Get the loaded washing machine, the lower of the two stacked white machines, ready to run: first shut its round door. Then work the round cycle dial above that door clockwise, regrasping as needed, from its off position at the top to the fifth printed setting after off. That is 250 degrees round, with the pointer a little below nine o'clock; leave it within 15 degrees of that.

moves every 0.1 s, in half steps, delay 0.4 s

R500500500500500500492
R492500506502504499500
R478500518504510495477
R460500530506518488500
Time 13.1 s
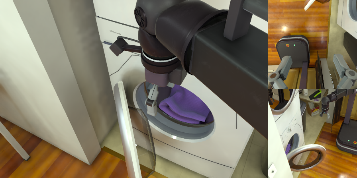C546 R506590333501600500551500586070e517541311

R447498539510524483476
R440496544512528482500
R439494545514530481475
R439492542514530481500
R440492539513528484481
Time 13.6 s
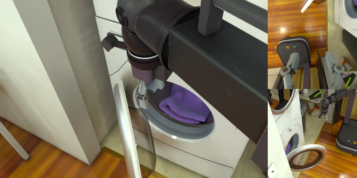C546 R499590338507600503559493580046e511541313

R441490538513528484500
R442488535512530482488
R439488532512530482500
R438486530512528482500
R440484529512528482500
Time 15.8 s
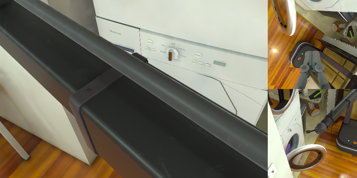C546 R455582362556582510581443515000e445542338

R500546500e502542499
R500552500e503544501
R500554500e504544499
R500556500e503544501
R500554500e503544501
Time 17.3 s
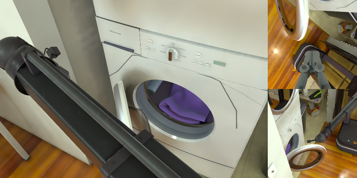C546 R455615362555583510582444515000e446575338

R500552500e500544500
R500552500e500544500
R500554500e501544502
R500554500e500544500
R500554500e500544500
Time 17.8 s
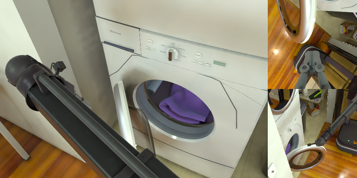C546 R456628362555583510582444515000e446587338

R500552500e500544500
R500552500e500544500
R500552500e500544500
R500554500e500544500
R500552500e500544500
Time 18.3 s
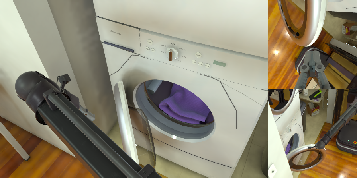C546 R455641362555583510582444515000e446600338

R500552500e500544500
R500554500e500544500
R500552500e500544500
R500552500e500544500
R500552500e500544500
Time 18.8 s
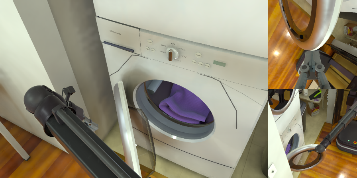C546 R456653362555583510582444515000e446612338

R500552500e500544500
R500550500e498544501
R500544500e497544499
R500538500e494542499
R500528500e497530499
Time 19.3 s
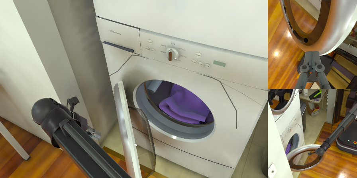C546 R456665362555583510582444515000e446625338

R500518500e498518501
R500510500e498510501
hold
hold
hold
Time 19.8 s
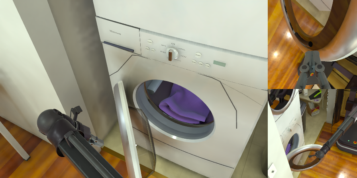C546 R456676362556582510581443515000e445636338

R513500498
R530500498
R545500498
R550500499502498499500
R556500500502496499500
R557498502500494500500
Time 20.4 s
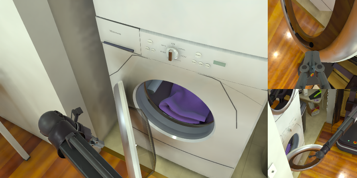C546 R456677362556582510581443515000e446637338

R556498503500492500500
R557500505500490500500
R567500510500486500500
R575500514501482497500
R583500518502478499500
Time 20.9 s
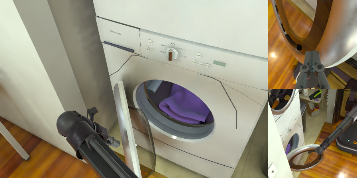C546 R471677362556582512580443517000e459637336

R587500525500474500500
R591498530500472500500
R587498535500472500500
R585498539500472500500
R583498543500472500500
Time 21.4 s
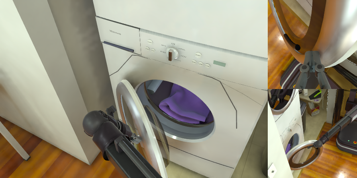C546 R489678365554582520577442528000e478638334

R581500547502472499500
R576498550502472499500
R567498551500476500500
R560498548500478500500
R549500544502480499500
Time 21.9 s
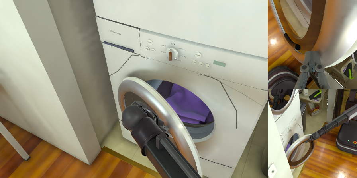C546 R513677375547582533567443548000e503637336

R542500539502482499500
R534498535500486500500
R529498531500488500500
R524498527500488500500
R521500524500490500500
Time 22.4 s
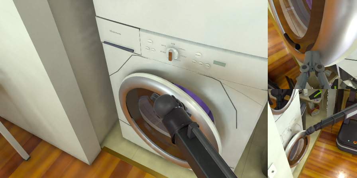C546 R530677387539582543555442561000e522638343

R518500522500492500500
R516500520502492499500
R516500520502492499500
R515500519500494500500
R508500512
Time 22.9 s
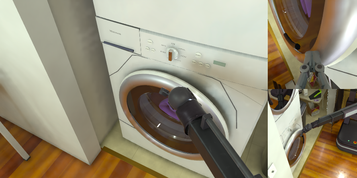C546 R539677396533582547546443568000e531637349

R502498503500498500500
hold
hold
R492494498503494493500
R483488492505488487500
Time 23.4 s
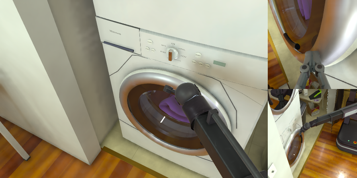C546 R543677400530582549542442570000e535638352

R473484489508482480500
R470480489507478475500
R473478492505476472500
R474476498505476472510
R477476501506478469506
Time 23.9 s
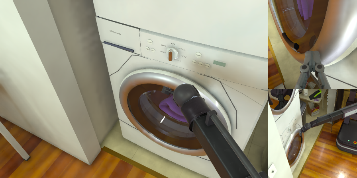C546 R541676400531580552535440571000e533637350

R475476503506480469509
R477474506506480469500
R481472508504480471507
R480472509503482469500
R481472511505482468515
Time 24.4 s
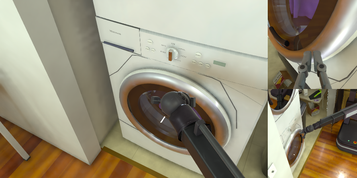C546 R534670398538568563503431572009e524637343

R482472512503484466500
R485472513503486466510
R483472514503486466500
R484470516503486466508
R484470516502488464500
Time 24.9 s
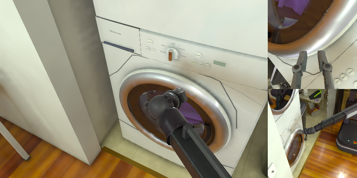C546 R528663401543553573470432567023e517637341

R485470517502488464500
R486468519502488464500
R486468519502490464500
R486468519502492464500
R486466519504494463500
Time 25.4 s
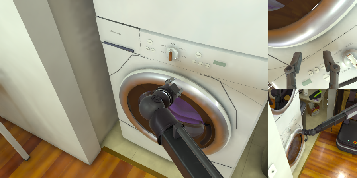C546 R523655405548537580441446560038e511637342

R486466519504494463500
R488468521501496463500
R489466520501496463500
R489466520501498466500
R490472517501498470500
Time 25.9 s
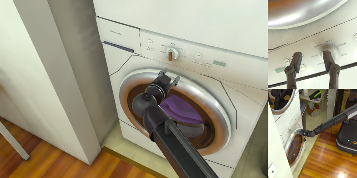C546 R520647410550519584422469554038e506637345

R492480513502500479500
R496490505500500490500
hold
hold
R509502513498500501497
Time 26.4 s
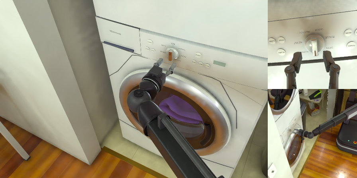C546 R516638415551502586414496551038e502637350

R517504525496500501493
R516504527
R511502524498498501495
R511502519
R509500513
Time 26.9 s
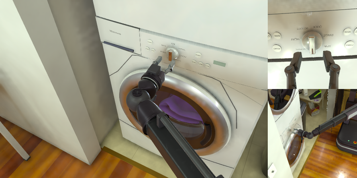C546 R517637417551500586414500551037e503638352

R503500505
hold
R500500500500500500474
R500500500
hold
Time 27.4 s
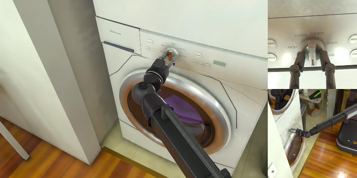C546 R520638423551502586414500551026e506637357

hold
R500500500502500503500
R500500500514502520500
R500500500526502541500
R500500500536502563500
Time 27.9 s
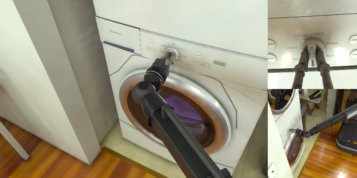C546 R520638423550502586414500550013e506637357

R500500500545502576500
R500500500547502582500
R500500500548502584500
R500500500548504584500
R500500500547504582500
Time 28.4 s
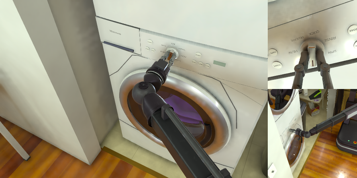C546 R520638423550501586419467548013e506638357

R500500500547502582500
R500500500548502584500
R500500500548502584500
R500500500547502582500
R500500500547502582500
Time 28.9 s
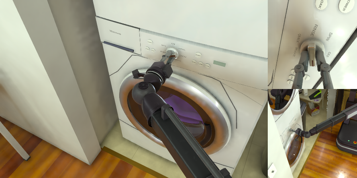C546 R520638423551501586471406518013e506638357

R500500500548504584500
R500500500548504584500
R500500500547502582500
R500500500547502582500
R500500500548502584500
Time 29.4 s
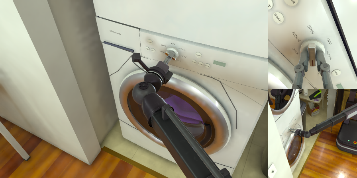C546 R520638423550501587546415474013e506638357

R500500500548502584500
R500500500548502584500
R500500500548502584500
R500500500547502582500
R500500500547502582500
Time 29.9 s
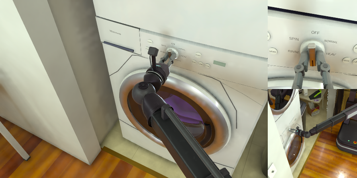C546 R520638423551501586584479450013e506638357

R500500500546502580500
R500500500538502569500
R500500500528502551500
R500500500515502529500
hold
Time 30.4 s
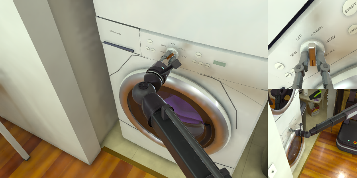C546 R520638423551501586561570464013e506638357

hold
R500500500500500500511
hold
hold
hold
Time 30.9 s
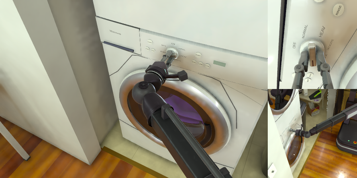C546 R520638423551502586528594482013e506637357

R498500497500500500514
R491500484
R481500469500500500534
R470500450
R463500436500500500526
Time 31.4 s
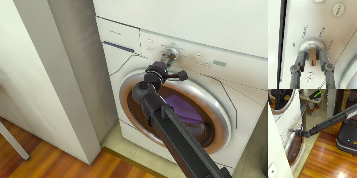C546 R520638423551502586528594482024e506637357

R462500434
R468500442
R473500458
R484500473
R491500487
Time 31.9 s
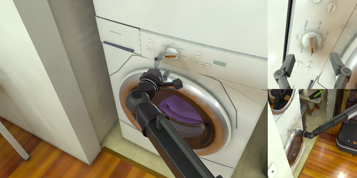C546 R514638412551502586528594482067e501637347

hold
hold
hold
hold
hold
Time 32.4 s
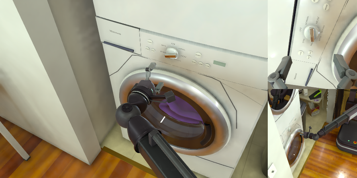C546 R508638402551502586528594482070e496637338

hold
hold
hold
hold
hold
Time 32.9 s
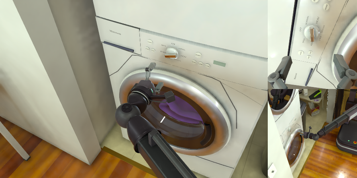C546 R508638402551502586528594482070e496637338

hold
hold
hold
hold
hold
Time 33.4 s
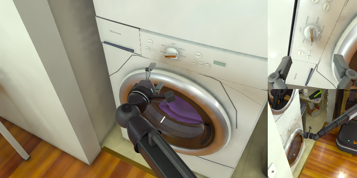C546 R508638402551502586528594482070e496637338

done
